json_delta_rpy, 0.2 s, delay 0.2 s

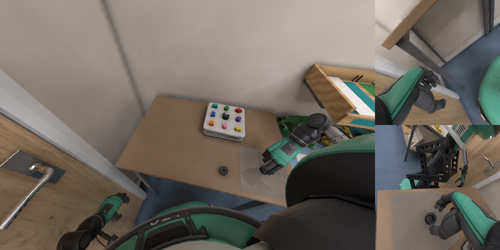R 186 -412 855, 0 0 -100, -29 96 0, 42, tips 15 18 124, 23 75 125, 6 75 125, -10 41 66, -21 39 59. L 245 238 644, 0 1 -100, -88 47 1, 40, tips 15 -19 125, 21 -74 125, 4 -74 125, -12 -75 122, -27 -77 109. Base. Camera 105 -22 1352, 60 -19 -78, -28 -96 2

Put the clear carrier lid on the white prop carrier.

{"right": {"position": {"x": 0.0, "y": 0.9, "z": -9.4}, "grip": 0.54}}
